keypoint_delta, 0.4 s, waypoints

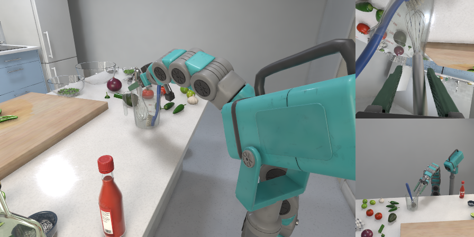R -142 239 805, -53 45 72, -73 20 -66, 50. Camera 1332, 1 42 91, 100 -2 0

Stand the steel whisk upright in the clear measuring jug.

R530498469489479504489479504
